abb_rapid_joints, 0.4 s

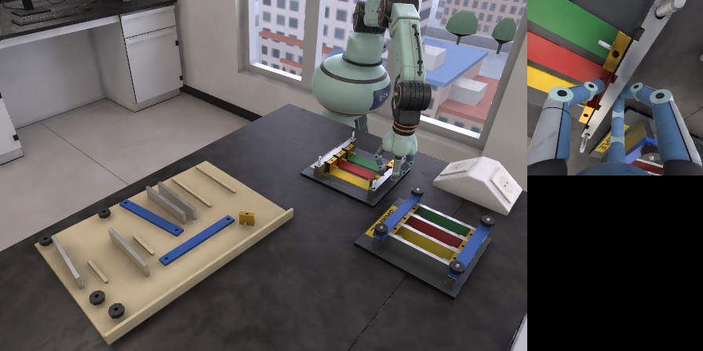R joints 51 65 51 1 63 -50, 412 -537 47, -3 -1 -100, 100 -3 -3, 18, tips 0 -26 147, 12 9 143, -6 9 146. Torso joints 322. Base. Camera 775 -1507 733, -54 61 -58, 75 66 0
MoveAbsJ [51.5,65.0,50.8,1.5,62.5,-50.1], vmax, fine, tool0;
g_MoveTo 18.2;
Set_thumb [0.0,-25.7,147.1];
Set_index [11.5,8.8,143.3];
Set_middle [-5.9,9.4,145.6];
Set_torso [321.6];
Set_base [0.0,0.0,0.0];

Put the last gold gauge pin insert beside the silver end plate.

g_MoveTo 34.4;
Set_thumb [0.0,-25.5,146.8];
Set_index [20.3,11.9,146.4];
Set_middle [-22.3,13.0,146.8];
Set_base [-0.1,0.0,0.0];
